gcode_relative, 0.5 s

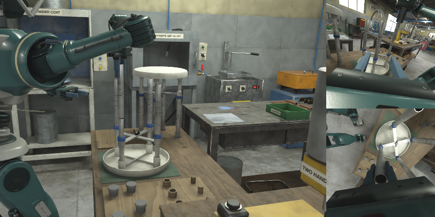R 392 -212 440, 0 0 -100, 99 12 0, 27. L 458 143 292, 12 -99 0, -99 -12 0, 56. Base. Camera -476 -1082 607, 78 58 -25, 60 -80 2

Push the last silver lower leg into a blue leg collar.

T1 G91 G1 X-0.1 Y-1.0 Z-6.1 A0.0 B0.0 C0.0 S0.0
